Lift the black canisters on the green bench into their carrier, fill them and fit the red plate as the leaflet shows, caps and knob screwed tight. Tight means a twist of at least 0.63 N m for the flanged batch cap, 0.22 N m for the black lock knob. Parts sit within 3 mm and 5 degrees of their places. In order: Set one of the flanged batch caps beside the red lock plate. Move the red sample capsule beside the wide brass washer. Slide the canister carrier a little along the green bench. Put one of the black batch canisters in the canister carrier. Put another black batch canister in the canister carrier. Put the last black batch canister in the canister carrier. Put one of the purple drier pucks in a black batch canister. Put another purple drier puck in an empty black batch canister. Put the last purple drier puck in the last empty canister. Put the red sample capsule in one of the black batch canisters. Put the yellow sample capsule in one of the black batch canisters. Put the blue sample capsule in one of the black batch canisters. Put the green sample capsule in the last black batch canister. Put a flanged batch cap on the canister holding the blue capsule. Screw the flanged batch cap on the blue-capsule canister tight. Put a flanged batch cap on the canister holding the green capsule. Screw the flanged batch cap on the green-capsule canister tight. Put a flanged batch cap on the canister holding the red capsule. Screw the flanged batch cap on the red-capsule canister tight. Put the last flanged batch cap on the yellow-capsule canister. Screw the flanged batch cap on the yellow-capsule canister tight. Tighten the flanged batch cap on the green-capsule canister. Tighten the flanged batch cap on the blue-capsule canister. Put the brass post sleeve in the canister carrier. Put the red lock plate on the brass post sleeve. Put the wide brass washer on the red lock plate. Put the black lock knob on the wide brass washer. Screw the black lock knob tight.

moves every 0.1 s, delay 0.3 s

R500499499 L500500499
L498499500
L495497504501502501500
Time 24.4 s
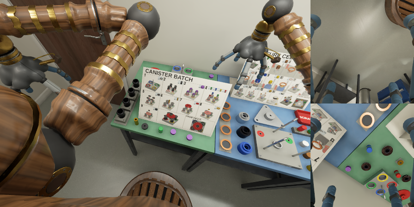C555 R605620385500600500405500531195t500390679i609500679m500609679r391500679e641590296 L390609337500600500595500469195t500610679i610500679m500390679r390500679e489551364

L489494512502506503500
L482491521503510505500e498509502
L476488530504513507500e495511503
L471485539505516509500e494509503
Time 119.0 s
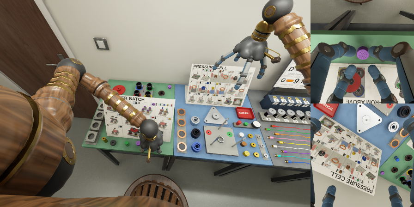C555 R605620385500600500405500531195t500390679i609500679m500609679r391500679e641590296 L494708318503600508423507437042t500531679i531500679m500469679r469500679e409601361

hold
Lt500497500i497500500m500502500r502500500
Lt500492500i491500500m500508500r508500500
Lt500488500i487500500m500511500r511500500
Lt500495500i494500499m500511500r511500500
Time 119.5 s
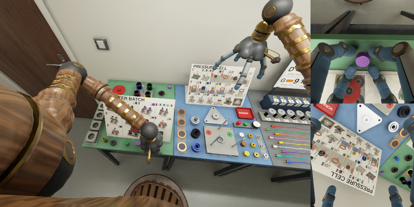C555 R605620385500600500405500531195t500390679i609500679m500609679r391500679e641590296 L494711318503600508423507437042t500530679i531500679m500469679r469500679e409602360

Lt500495500i494500499m500505500r505500500
Lt500497498i495500497m500504497r504500497
Lt500493496i490500495m499508495r508500495
Lt500490495i486500493m499513493r512500493
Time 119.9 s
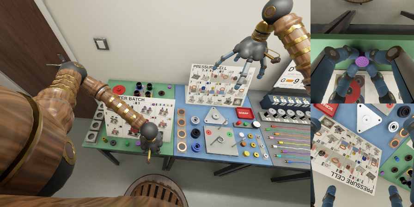C555 R605620385500600500405500531195t500390679i609500679m500609679r391500679e641590296 L494711318503600508423508437026t500522680i523500680m501477680r477500680e409602360

Lt500491495
Li488500494
hold
hold
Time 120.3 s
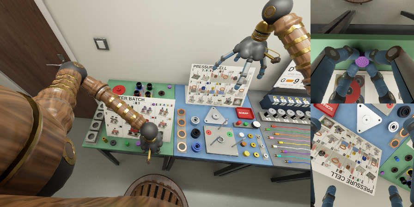C555 R605620385500600500405500531195t500390679i609500679m500609679r391500679e641590296 L494711318503600508423507437024t500521679i521500679m500477679r477500679e409602360

L500488500
L501474502
L502461505500499500500e497475508
L502452508e496466510
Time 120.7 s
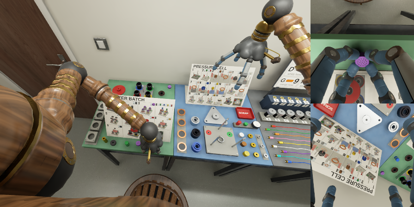C555 R605620385500600500405500531195t500390679i609500679m500609679r391500679e641590296 L494711318503600508423507437024t500521679i521500679m500477679r477500679e409601361

L502448511500499500500e494461509
L502448514500498500500e493461506
L502449517500497500500e490461504
L501450520500497500500e490458502
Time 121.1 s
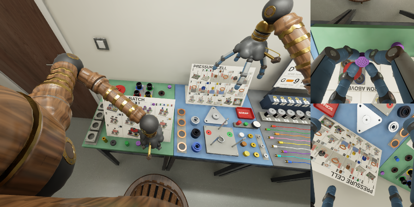C555 R605620385500600500405500531195t500390679i609500679m500609679r391500679e641590296 L495692321503600508424508436024t500521679i521500679m500477679r477500679e407587364

L500452524500497500500
L500453527500496500500
L499456531500496500500
L498459535500496501500
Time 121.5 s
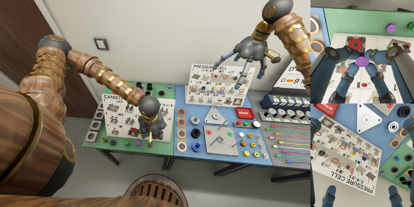C555 R605620385500600500405500531195t500390679i609500679m500609679r391500679e641590296 L496670329503600508426508433024t500521679i521500679m500477679r477500679e402569365

L497463539500496500500e486468491
L497467543500496500500
L496473547500495500500
L496479550500495500500t500492496i489501494m500513493
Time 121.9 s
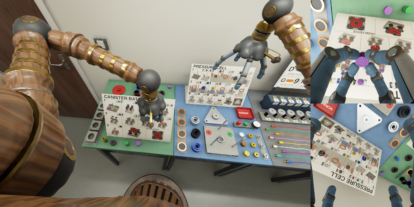C555 R605620385500600500405500531195t500390679i609500679m500609679r391500679e641590296 L495651344502600508430507428024t500521679i521500679m500477679r477500679e395554361

L495486552501495500500e494493496
L494493552501495500500e500498499
L494500552501496500500e503505502
L494506552501496500500e505508504
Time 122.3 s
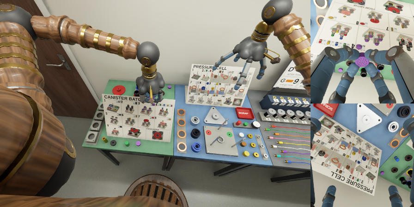C555 R605621385500600500405500531195t500390679i609500679m500609679r391500679e641591295 L494641365502600508436507424024t500521679i521500679m500477679r477500679e390549358

L494513550501496500500e508513506
L495519548501495500500e511517508
L496525546502495500500e513521509
L496529544502496500500e514523509
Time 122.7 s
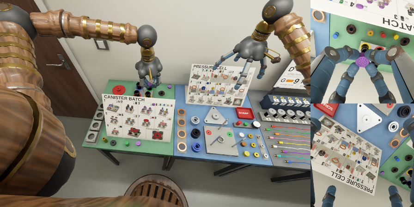C555 R605620385500600500405500531195t500390679i609500679m500609679r391500679e641590295 L491641389501600507441507420024t500521679i521500679m500477679r477500679e391551359

L496534540501497500500e516525509
Re498501503 L496537537502496500500e518526509
L498540534502496500500e519528508
L498542531502497500500e521529508
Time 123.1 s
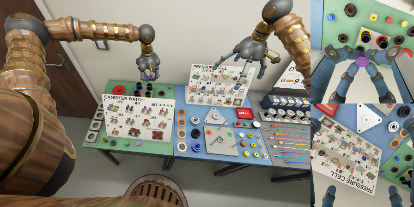C555 R605621385500600500405500531195t500390679i609500679m500609679r391500679e641591295 L489654410500600507446506416024t500521679i521500679m500477679r477500679e397561362

L499546527502497500500i489500495r512499493e524532508
L500546524e523533506
L500541519502498500500e521528504
L501534513
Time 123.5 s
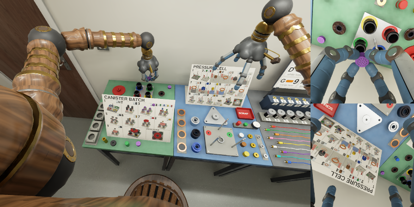C555 R605620385500600500405500531195t500390679i609500679m500609679r391500679e641591295 L488672426500600507451506413024t500521679i521500679m500477679r477500679e405573365

L500519506
L501506499501500500500
hold
L500499498
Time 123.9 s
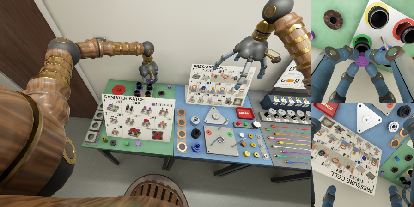C555 R605620384500600500405500531195t500390679i609500679m500609679r391500679e641590295 L488688434500600508453507412024t500521679i521500679m501477679r478500678e411582366

L499500499
L499505499
L499510499
L500511499
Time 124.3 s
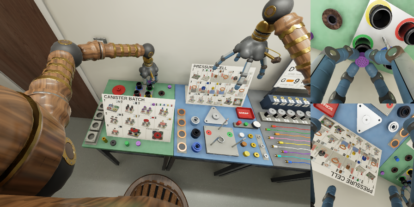C555 R605620385500600500405500531195t500390679i609500679m500609679r391500679e641590295 L488689434500600509453507412024t500521679i521500679m501477679r478500678e411582366

L500509498
Lr511499495
L500501498
hold
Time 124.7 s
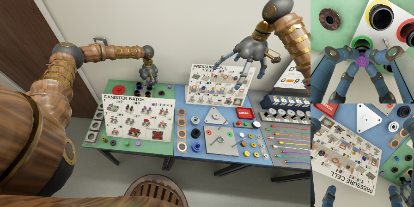C555 R605620385500600500405500531195t500390679i609500679m500609679r391500679e641590295 L488693434500600508453507412024t500521679i521500679m501477679r478500678e411585366

hold
L500501500
L500500501
L499500500
